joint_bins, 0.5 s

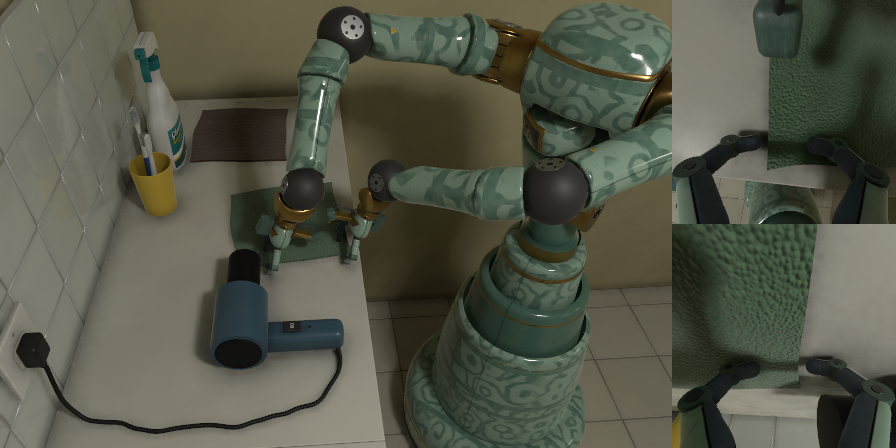R joints -63 141 29 87 81 -45 1, 486 -308 0, 28 -30 -91, 62 78 -6, 31, tips 0 -22 84, 0 20 84. L joints 91 -18 -110 70 -110 52 -29, 384 -228 -1, 31 -33 -89, -63 -77 6, 31, tips 0 21 84, 0 -20 84. Torso joints 321. Camera 924 237 719, -55 -49 -68, -66 75 0

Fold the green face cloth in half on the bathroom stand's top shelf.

130 127 127 131 126 128 130 75 128 126 127 128 123 126 128 128 128 129 127 128 129 78 128 130 127 128 132 126 128
